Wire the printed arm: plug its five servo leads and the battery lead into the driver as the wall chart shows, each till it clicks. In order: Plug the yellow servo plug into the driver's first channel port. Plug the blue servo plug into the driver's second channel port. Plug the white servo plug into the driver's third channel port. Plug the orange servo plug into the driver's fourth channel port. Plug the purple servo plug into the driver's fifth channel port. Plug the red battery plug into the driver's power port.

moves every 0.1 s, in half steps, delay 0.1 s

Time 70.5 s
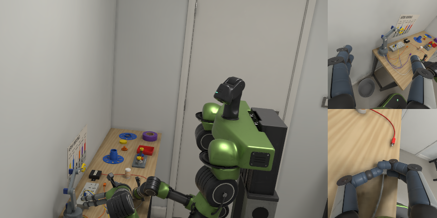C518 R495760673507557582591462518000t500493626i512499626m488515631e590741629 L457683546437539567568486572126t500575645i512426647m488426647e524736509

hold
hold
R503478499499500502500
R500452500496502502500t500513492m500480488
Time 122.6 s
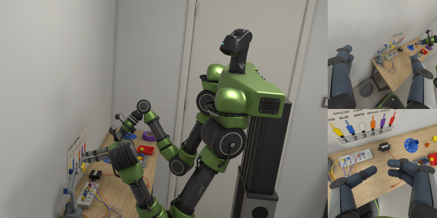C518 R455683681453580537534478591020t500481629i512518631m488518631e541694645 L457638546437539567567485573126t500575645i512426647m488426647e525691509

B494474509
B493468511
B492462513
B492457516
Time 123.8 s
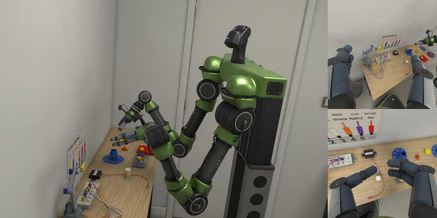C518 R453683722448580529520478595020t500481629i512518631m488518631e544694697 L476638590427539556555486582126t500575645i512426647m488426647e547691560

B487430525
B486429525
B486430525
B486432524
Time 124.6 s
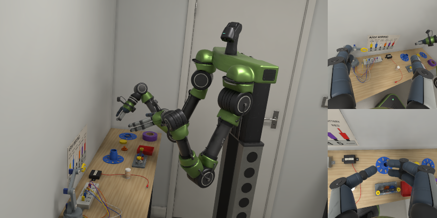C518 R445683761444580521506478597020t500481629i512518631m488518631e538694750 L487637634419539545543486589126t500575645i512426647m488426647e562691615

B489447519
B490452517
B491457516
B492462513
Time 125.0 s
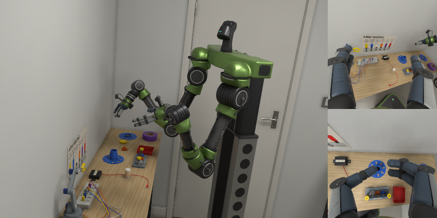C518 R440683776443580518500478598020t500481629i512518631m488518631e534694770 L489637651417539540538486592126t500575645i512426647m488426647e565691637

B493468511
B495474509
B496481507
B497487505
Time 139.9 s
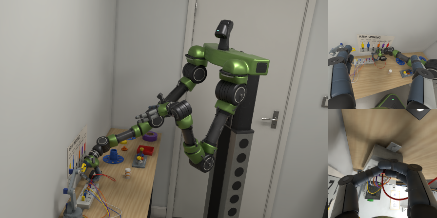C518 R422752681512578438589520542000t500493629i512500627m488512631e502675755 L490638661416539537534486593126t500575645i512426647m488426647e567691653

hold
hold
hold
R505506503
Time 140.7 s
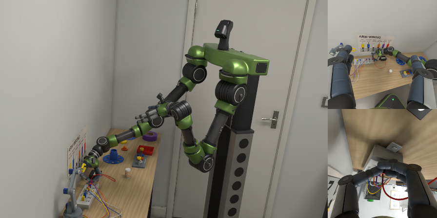C518 R422752681512578438589520542000t500493629i512499627m488512631e502676755 L490638661416539537534486593126t500575645i512426647m488426647e567691653

R506498502t500496500i500504500m500503500
Rt500496500i500505500m500504500
Rt500489501i500515502m500508500
Ri500514503m500505500
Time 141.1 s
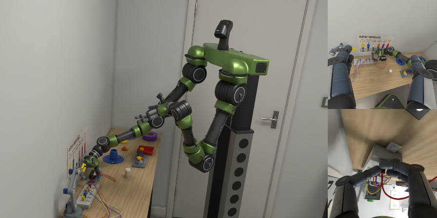C518 R422752681512578438589520542004t500488629i512504628m488516631e503677756 L490638661416539537534486593126t500575645i512426647m488426647e567691653

Rt500494500i500511502m500501499
Ri500508502m500499500
R503496502i500507502
R505482511i500507502m500499500
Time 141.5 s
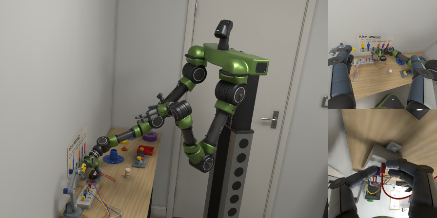C518 R422752681512578439589520542019t500481629i512515629m488519631e503676756 L490638661416539537534486593126t500575645i512426647m488426647e567691653

R511464520499498502500i500506503
R528440529503494507500i500502501
R548422536511486512500i500498500
R570418532522474525500
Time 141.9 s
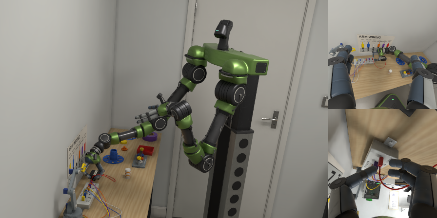C518 R424746684512579439587521544022t500481629i512521631m488518631e508681759 L490638661416539537534486593126t500575645i512426647m488426647e567691653

R585424525533464537500
R595432517540456545500
R599436512543452547500
R594440512539456542500
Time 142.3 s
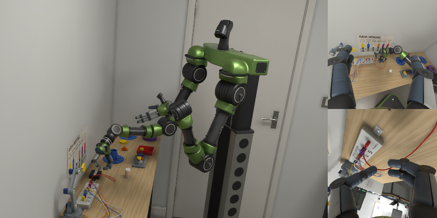C518 R438734688504590457571528565021t500481629i512519631m488518631e523690763 L490638661416539537534486593126t500575645i512426647m488426647e567691653

R587446512530464533500
R562462509520478521500
hold
R513492502
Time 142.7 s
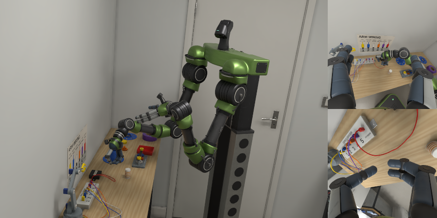C518 R451726690493596472552527581021t500481629i512519631m488518631e535695766 L490638661416539537534486593126t500575645i512426647m488426647e567691653

hold
R500498500500498500500
hold
hold
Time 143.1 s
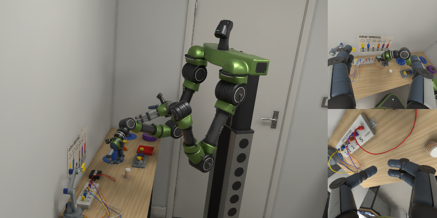C518 R451726690493596473551527582021t500481629i512519631m488518631e535695766 L490638661416539537534486593126t500575645i512426647m488426647e567691653

hold
hold
hold
hold
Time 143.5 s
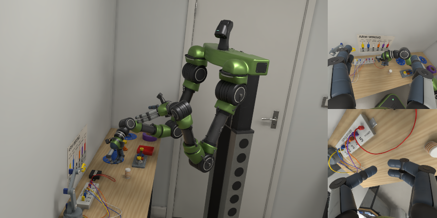C518 R451726690493596473551527582021t500481629i512519631m488518631e535695766 L490638661416539537534486593126t500575645i512426647m488426647e567691653

hold
hold
hold
hold
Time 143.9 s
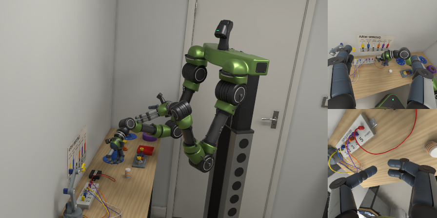C518 R451726690493596473551527582021t500481629i512519631m488518631e535695766 L490638661416539537534486593126t500575645i512426647m488426647e567691653

done
